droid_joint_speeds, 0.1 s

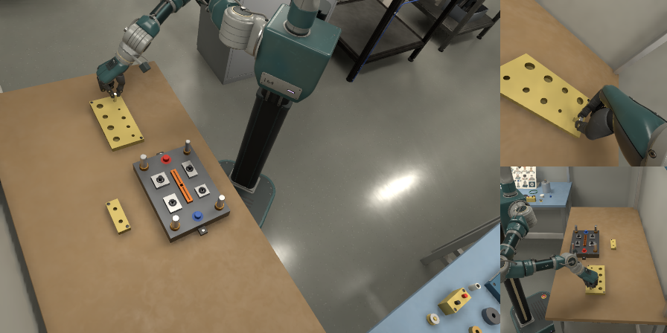R joints 100 135 -119 127 45 -47 44, 240 -509 50, 0 1 -100, 81 -58 0, 0, tips 15 33 125, 17 51 125, 6 44 70, -10 40 62, -21 39 56. Torso joints 733. Base. Camera 934 80 980, -58 -4 -81, -37 91 21

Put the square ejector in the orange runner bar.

[-0.12, 0.01, 0.24, 0.08, 0.18, -0.08, -0.04, 1.00, 0.000, 0.000, 0.000, 0.000, 0.000, 0.000, 0.000, 0.001, -0.016, 0.000, -0.001, -0.012, 0.000, 0.000, 0.000, 0.000, 0.000, 0.000, 0.00]
